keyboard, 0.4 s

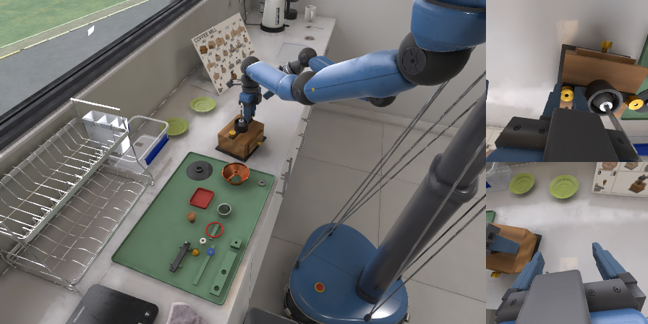R 119 735 1172, -64 75 13, 20 0 98, 94. L 34 775 1035, 0 100 0, -54 0 -84, 25. Base. Camera 1737, 1 71 70, 100 -1 0

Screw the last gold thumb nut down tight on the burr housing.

L> r1 e9 x25
